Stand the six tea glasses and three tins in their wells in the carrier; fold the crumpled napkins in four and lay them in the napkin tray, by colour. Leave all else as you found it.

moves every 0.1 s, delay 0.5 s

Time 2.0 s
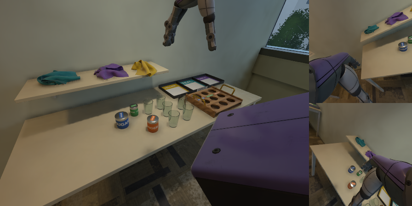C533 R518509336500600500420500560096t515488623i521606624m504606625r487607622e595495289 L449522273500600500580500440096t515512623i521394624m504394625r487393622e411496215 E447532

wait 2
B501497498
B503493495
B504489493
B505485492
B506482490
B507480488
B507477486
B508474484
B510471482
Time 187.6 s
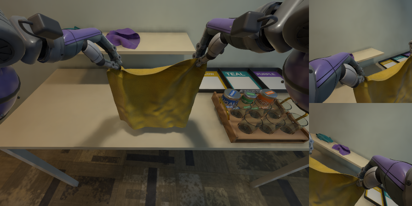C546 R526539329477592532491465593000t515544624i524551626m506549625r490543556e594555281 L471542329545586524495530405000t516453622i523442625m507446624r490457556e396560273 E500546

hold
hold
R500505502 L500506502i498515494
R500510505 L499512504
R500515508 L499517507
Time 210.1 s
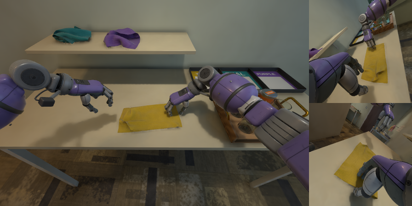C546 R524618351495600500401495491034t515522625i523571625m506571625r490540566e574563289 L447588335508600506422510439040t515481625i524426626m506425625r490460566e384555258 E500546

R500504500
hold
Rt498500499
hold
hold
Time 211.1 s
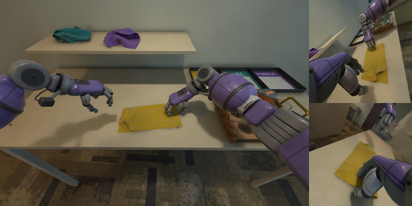C546 R524618351498600500400498491034t515522624i523571625m506571625r490540566e573563290 L447588335508600506422510439040t515481625i524426626m506425625r490460566e384555258 E500546

Rt502526492i499488497m500488496r500500497
R500503500t501512497i499493499m500493499r500500497
Rt499497502i500499501m500499501r500500497
R500503500t499492504m500502502r500500497
Rt499492503r500501497
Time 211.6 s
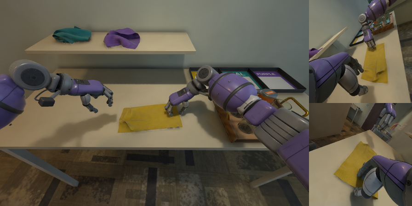C546 R524619351498600500401498490017t516533622i523565624m506565624r490540564e573563290 L447588335508600506422510439040t515481625i524426626m506425625r490460566e384555258 E500546

R501504500t499495502m500501501
R501505500t499496501i501502501
Rt499495502i501503502m500502502r500500501
Rt499492503i501505502m500504502r500499505
R501504499t499490503i501507502m500506502r500499506
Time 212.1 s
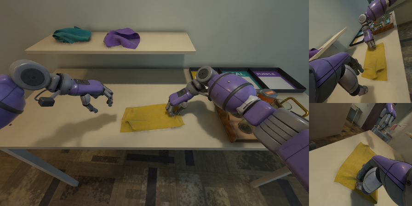C546 R524619351498600500401498490006t516538622i523559623m506560623r490541559e573563290 L447588335508600506422510439040t515481625i524426626m506425625r490460566e384555258 E500546

Rt499490502i501508501r500500506
Rt499489502i501507501m500505501r500500503
Rt499488502i501506501m500505501
Rt499488502i500505501
Rt499494502i500501501m500499501
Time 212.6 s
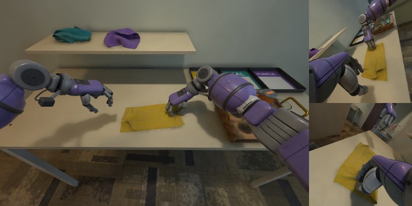C546 R524619352498600500401498490008t516537623i523559624m506561624r490540562e573563290 L447588335508600506422510439040t515481625i524426626m506425625r490460566e384555258 E500546

Rt500500501m500499500
R502505500t501508498i500496499m500496498r500500498
Rt502516495i499491498m500492497r500500497
R500504499t502518494i499490497m500491497r500500497
Rt502520491i498489496m499490496r500500497
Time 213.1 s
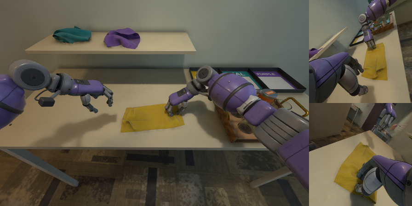C546 R524618351498600500401498490018t515532623i523566625m506566625r490540566e573563290 L447588335508600506422510439040t515481625i524426626m506425625r490460566e384555258 E500546

R501504500t502517492i499490497m499491497r500500497
Rt502517491m499491496r500500497
Rt502517491i499489496r500501497
Rt502518491i498489496m500492496r500501497
Rt501518492
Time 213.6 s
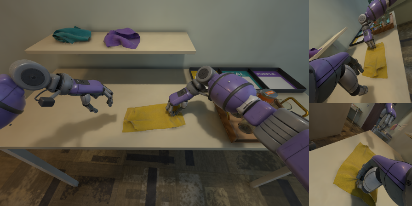C546 R524619351498600500401498490000t517544621i523559624m506558623r490540563e573563290 L447588335508600506422510439040t515481625i524426626m506425625r490460566e384555258 E500546

R501505499i498488496m500492496r500501498
Rt501518491
Rt501519491i498487496m500491496r500501499
Rr500501499
R501504499
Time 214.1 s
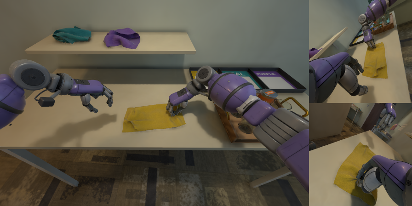C546 R524619351498600500401498490000t517546620i523558624m506555622r490541557e573563290 L447588335508600506422510439040t515481625i524426626m506425625r490460566e384555258 E500546

Rt501520490i498486495m499490496
hold
Rm499490495
Rt501521490m499490495
hold
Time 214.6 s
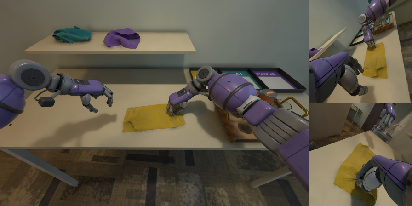C546 R524618352498600500401498490000t517546621i523558624m506555623r490543556e573563290 L447588335508600506422510439040t515481625i524426626m506425625r490460566e384555258 E500546

Rt501521489
Ri497485495
R500505499t501521489m500490495
R500504499t501517492i498488496m500492496r500500501
R500502500t499505498i500493498m501498499r500499505
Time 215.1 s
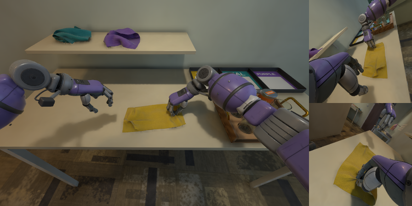C546 R524618351498600500401498490000t517546621i523558625m506554623r490543556e573563290 L447588335508600506422510439040t515481625i524426626m506425625r490460566e384555258 E500546

R502501500t498488502i501504500m501508501r500497507
R504500500t498489503i501502501m501506502r500499506
R505498500t498485502i500506500m500509502r500499505
R504497500t499493501m500504501r500500504
R503497500t500494500i500506500m500506500r500499503
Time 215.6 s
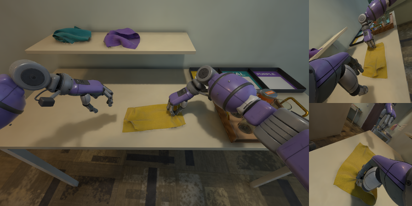C546 R524618351498600500401498490000t517545622i523558625m506554624r490543557e573563290 L447588335508600506422510439040t515481625i524426626m506425625r490460566e384555258 E500546

R503498500t500498500i500503500m500502500
R502498500t500495500i500504500m500505500
R501497500t500498500i500502500m500502500
R500493500t500495500i500505500m500505500
R500489500t500498500i500502500m500502500
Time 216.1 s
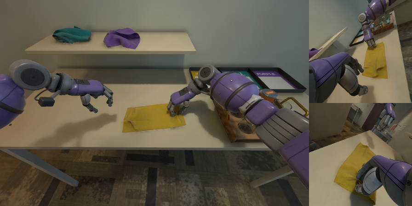C546 R526617351498600500401498490019t515530624i524564625m506564625r490540566e575562289 L447588335508600506422510439040t515481625i524426626m506425625r490460566e384555258 E500546

R498484500t500494500i500505500m500505500
R494481500t500499500i500502500m500502500
R488483499500500499500t500494500i500505500m500505500
R481488497t500499500i500501500m500502500
R476493496t500494500i500505500m500505500
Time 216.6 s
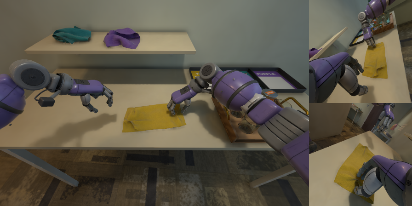C546 R526615351498600500401498490029t515525624i524569625m506569625r490540566e575562289 L447588335508600506422510439040t515481625i524426626m506425625r490460566e384555258 E500546

R475496496t500499500i500501500m500501500
R477497496t500494500i500505500m500505500
R479498497500500499500t500499500i500501500m500501500
R483498498t501494500i500505500m500505500
R487498498t501490500i500510500m500509500
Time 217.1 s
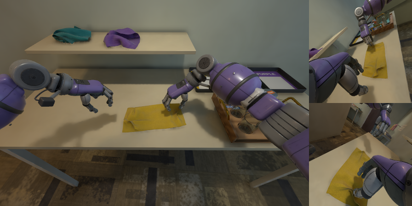C546 R520607350499600500401499490038t515520624i524574625m506574626r490540566e575560291 L447588335508600506422510439040t515481625i524426626m506425625r490460566e384555258 E500546

R493499499t500485500i500515500m500514500
R497500500t500485500i500515500m500515500
hold
hold
R500506500e501499500
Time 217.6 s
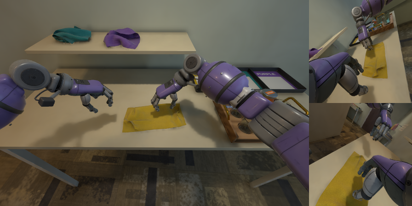C546 R509605349500600500401500490050t515514624i524580625m506580626r490540566e570560292 L447588335508600506422510439040t515481625i524426626m506425625r490460566e384555258 E500546

R499512500
R498516500501499500500
R497519499
R498518500t500505501i500498501m500498500r500500499
R499515500t500501500i500501500m500501500
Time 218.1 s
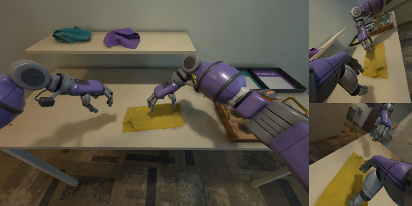C546 R507605349500600500401500490084t515497624i524597626m507597626r490540566e569560293 L447588335508600506422510439040t515481625i524426626m506425625r490460566e384555258 E500546

R499512500500499500500t500504501i500498500m500498500
R498508500t500507501i500496500m500497500r500500497
R499504500t500509501m500496500
R500502500t500496499i500502500m500501500r500500501
Rr500500503
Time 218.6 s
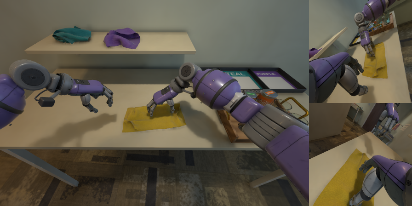C546 R506614349500600500401500489082t515499625i524596626m507596626r490540566e567563292 L447589335508600506422510439040t515481625i524426626m506425625r490460566e384555258 E500546

hold
hold
R500501500
R500502500
R500503500
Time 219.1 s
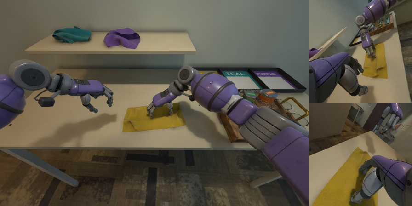C546 R506618349500600500401500488077t515503625i524595626m506594626r490540564e566564292 L447588335508600506422510439040t515481625i524426626m506425625r490460566e384555258 E500546

R500503500
R500504500
Rm500501500
hold
R501504500
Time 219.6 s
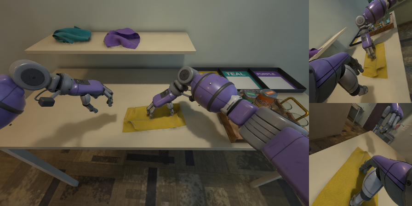C546 R506618349500600500401500488082t515498625i524596626m507595626r490540566e565564292 L447588335508600506422510439040t515481625i524426626m506425625r490460566e384555258 E500546

Rm499501500
Ri500500499
Rm499502500
hold
Rt499500500m500501501
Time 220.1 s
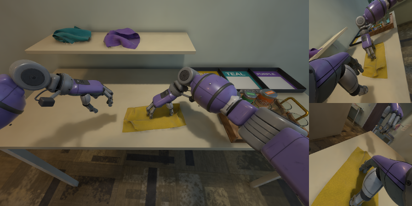C546 R506618349499600501401499488083t515498624i524596626m507595625r490540566e565565292 L447589335508600506422510439040t515481625i524426626m506425625r490460566e384555258 E500546

hold
hold
R501503499499503499500
R501503498499506499500
R502504498500510499500
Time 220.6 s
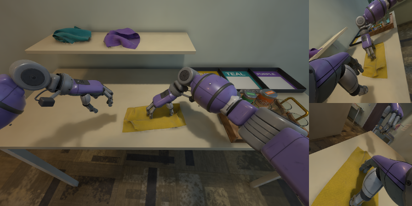C546 R506618349500600501401500488083t515498624i524596625m506596625r490540566e565565292 L447589335508600506422510439040t515481625i524426626m506425625r490460566e384555258 E500546

R503504498500513499500
R503503497500515499500t501499500
R503503497500515499500m499499501
R503504497499515499500m499498501
R503504497499515499500t501500500
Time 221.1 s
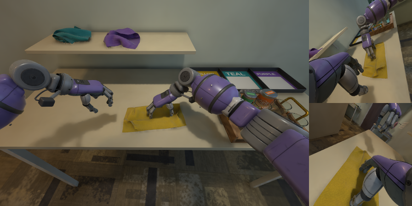C546 R506618348499600500400499497084t514498624i524596625m507597625r490540566e568566290 L447588335508600506422510439040t515481625i524426626m506425625r490460566e384555258 E500546

R503504496500515499500m499497501
R504504496500516499500t501500500
R504504497499516499500m499496501
R503504497499516499500t502500500
R503504497499515499500
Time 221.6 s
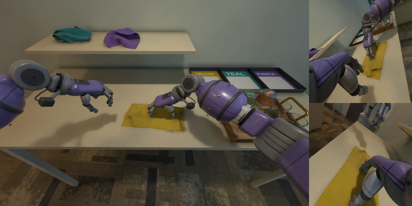C546 R507618347499600500402499521085t514497624i524596625m506598625r490540566e574568286 L447588335508600506422510439040t515481625i524426626m506425625r490460566e384555258 E500546

R504504496499515499500m500496500
R504504496499515499500
R503504497499516499500
R503504496499516499500
R503504496499515499500t500501500
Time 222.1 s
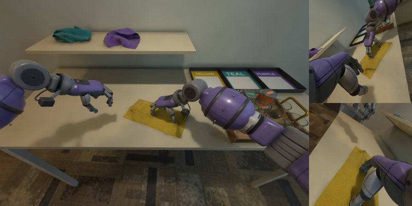C546 R508618345499600501414499550084t516497624i524596625m506597626r490540566e581571281 L447588335508600506422510439040t515481625i524426626m506425625r490460566e384555258 E500546

R503504496499516499500
R502504496499516499500
R502504497499515499500
R503504496499515499500m500499501
R503504496499515499500
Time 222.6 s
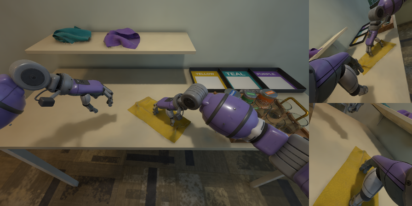C546 R509618344499600501429499570083t516497624i524596625m506595625r490540566e582573278 L447588335508600506422510439040t515481625i524426626m506425625r490460566e384555258 E500546

R502504496499516499500
R503504495499516499500t500499500
R504504493499515500500
R505504488499514500500
R506504481498513499500m499498500
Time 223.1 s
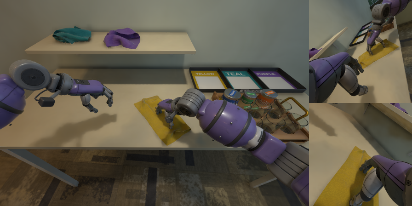C546 R510618342500600501454499589083t515498624i524596625m507596625r490540566e581578275 L447588335508600506422510439040t515481625i524426626m506425625r490460566e384555258 E500546

R506504478498512499500m499498500
R506504478499512499500
R505504480499511499500
R505504482498510500500
R504504485498508500500t499500500
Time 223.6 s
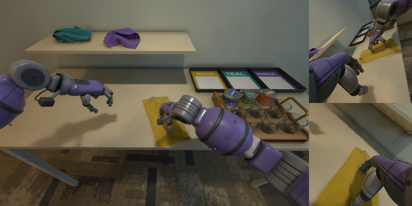C546 R512618337499600501479499598084t515497624i524596625m506596625r490540566e580582271 L447588335508600506422510439040t515481625i524426626m506425625r490460566e384555258 E500546

R503504488499506499500
R502504492499504499500
R501503496
hold
Rt501500500m500497500
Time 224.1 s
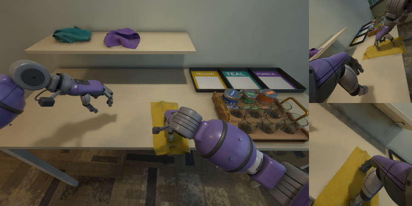C546 R514618328499600501497499600084t515497624i524596625m506597625r490540566e580586266 L447588335508600506422510439040t515481625i524426626m506425625r490460566e384555258 E500546

hold
Rt501501500i500499500
R500498498502500500500m500497501
R500492498506500500500t501501500m500496501
R501484497511500500500m500499500
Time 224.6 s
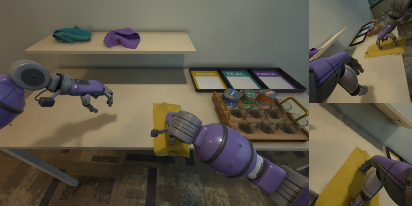C546 R514618325500600501501499600083t514498624i524596625m506596625r490540566e579587265 L447588335508600506422510439040t515481625i524426626m506425625r490460566e384555258 E500546

R501479495514500500500t500501500i500499501
R500479491516500500500
R500483488517500500500t500502500i500498500
R499488482517500499500t500501500e509503484
R499493477517500499500t500502500i500500499m500499500e508505481
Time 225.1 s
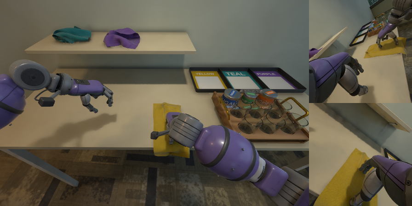C546 R514616325500600507501493600080t515499624i524595625m506592626r490540566e580587264 L447588335508600506422510439040t515481625i524426626m506425625r490460566e384555258 E500546

R499496474516500500500i500499500e507507477
R499498471517500500500i500498500m500498500e507507473
R499499472517500500500t500501500e506506473
R499502472516500500500t500502500i500498500e505506474
R499505473516500500500t500501500m500499500e504505476
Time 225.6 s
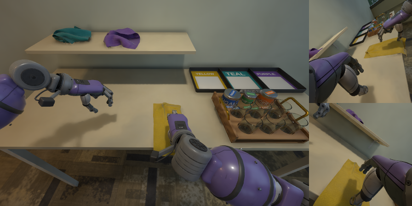C546 R514606318501592540501460592077t515501624i524593625m506593625r490540566e585589255 L447589335508600506422510439040t515481625i524426626m506425625r490460566e384555258 E500546

R499507474517500499500t500502500i500498500m500498500e502504477
R499510474517500499500e501503479
R500513475516500500500t500502500
R500516477516500500500i500499500
R499518478517500500500t500502500i500498500m500498500
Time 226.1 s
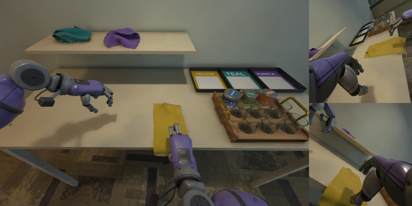C546 R514605305501577564501436577073t515503624i524591625m506591625r490540566e588591244 L447588335508600506422510439040t515481625i524426626m506425625r490460566e384555258 E500546

R499519484517500500500
R500522491516500500500
R500521498514500500500
R500521501513500499500i500499500
R500517503510500499500
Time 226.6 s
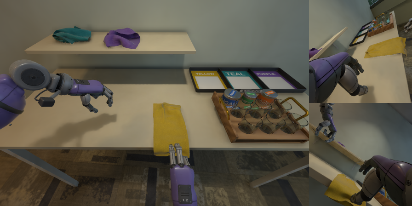C546 R514611291501550587501413550068t515505624i524588625m506589625r490540566e587594231 L447589335508600506422510439040t515481625i524426626m506425625r490460566e384555258 E500546

R500513503507500500500
R500507502
R500502501501501500500
hold
hold
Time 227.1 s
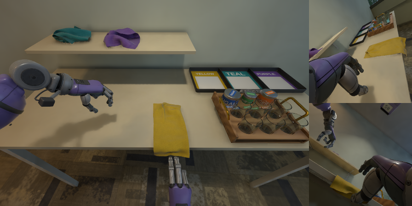C546 R514621289501527596500404527066t515506624i524587625m506588625r490540566e581598231 L447588335508600506422510439040t515481625i524426626m506425625r490460566e384555258 E500546

hold
R501501502
R503501504501500500500
R503501505502500500500
R503501505502500500500
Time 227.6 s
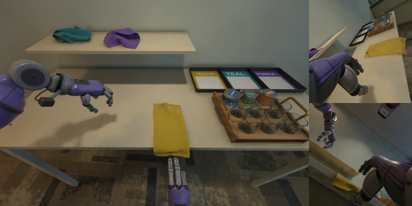C546 R514623290501522598500402522066t515506624i524587625m506588625r490540566e578599232 L447588335508600506422510439040t515481625i524426626m506425625r490460566e384555258 E500546

R503500505
R503500505501500500500
R503501505502500500500
R503501505502500500500
R503501505502500500500
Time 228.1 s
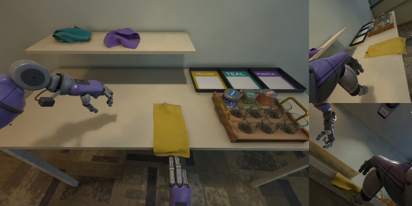C546 R515623292501520598500402520066t515506624i524587625m506588625r490540566e578599232 L447589335508600506422510439040t515481625i524426626m506425625r490460566e384555258 E500546

R503501505e500499506
R503501505501500500500
R503501505502500500500
R503501504
R503501504501500500500
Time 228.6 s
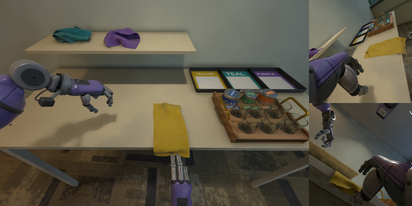C546 R516624295501517599500401517066t515506624i524587625m506588625r490540566e578599234 L447589335508600506422510439040t515481625i524426626m506425625r490460566e384555258 E500546

R503501505501500500500
R503500505502500500500
R502500505502500500500
R502501505
R503501505501500500500
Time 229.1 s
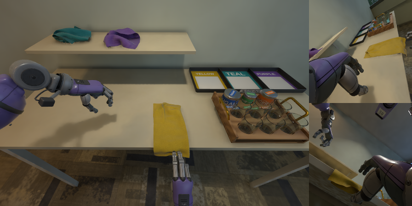C546 R518624297501514599500401514066t515506624i524587625m506588625r490540566e578599236 L447589335508600506422510439040t515481625i524426626m506425625r490460566e384555258 E500546

R503501505502500500500
R503500505
R502500505501500500500
R502500505
R501500505
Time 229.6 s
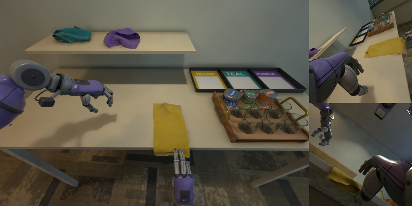C546 R520624300501511599500401511066t515506624i524587625m506588625r490540566e578599238 L447589335508600506422510439040t515481625i524426626m506425625r490460566e384555258 E500546

R501500505t500501500i500499500
R501500505m500499500
R501500506
R501499506
R500498505t500503500i500497500m500498500
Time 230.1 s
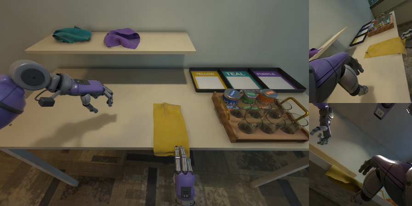C546 R521624303501509600500400509066t515506624i524587625m506588625r490540566e577598239 L447589335508600506422510439040t515481625i524426626m506425625r490460566e384555258 E500546

R499498503t500505500i500495500m500495500
R497497500t500505500
R495497499t500506500i500497500r500500499
R495497499t500501500i500499500r500501500
R495497498t500504500i500495500m501495500r500501500
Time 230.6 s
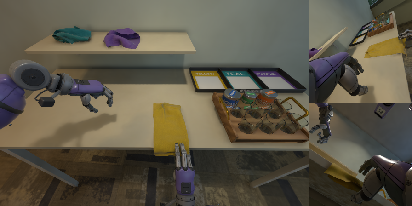C546 R521624306501509600500400509063t515507624i524585625m506586625r490540566e578598240 L447589335508600506422510439040t515481625i524426626m506425625r490460566e384555258 E500546

R496497498t499504500r500500501
R496498498t500501500i500499500m500499500r500499500
R495498497t500508499i500497500m500497499r500500499
R495497497t500502500i500498500m500497500r500500499
R496496498t500504500i500496500m500495500
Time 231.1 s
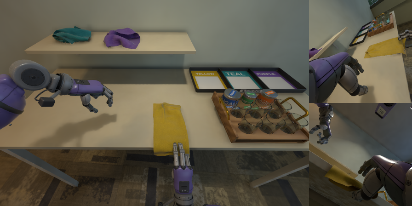C546 R519622306501509600500400509053t515513624i524581625m506582625r490541566e577598240 L447589335508600506422510439040t515481625i524426626m506425625r490460566e384555258 E500546

R496496498t500500501i500499500m500500501r500500501
R496497498t500509499i500496500m500497499r500500499
R497497499t500502500m500496500r500500501
R498497499t500507499i500497500m500495499r500500499
R499498500t500499500i500500501m500500501r500500501
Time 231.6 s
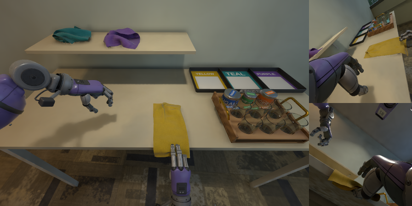C546 R517621305501510600500400510041t515519624i523575625m507576625r490540565e576599240 L447589335508600506422510439040t515481625i524426626m506425625r490460566e384555258 E500546

Rt500503500i500499500m500499500
Rt500497501
Rm500499500
Rt500498500
hold
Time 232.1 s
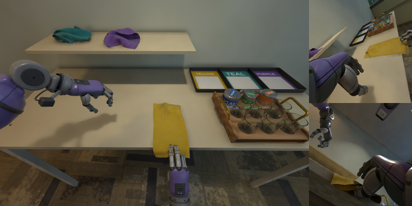C546 R515619304501510600500400510030t515526624i523571625m506571625r490540565e576599240 L447589335508600506422510439040t515481625i524426626m506425625r490460566e384555258 E500546

Rt500503500i500499500m500499500
Rt500505500i500496500m500495500
R500501500t500506500i500494500m500494500
R500502500t500505500i500496500m500495500
R500502500t500504500i500496500m500495500
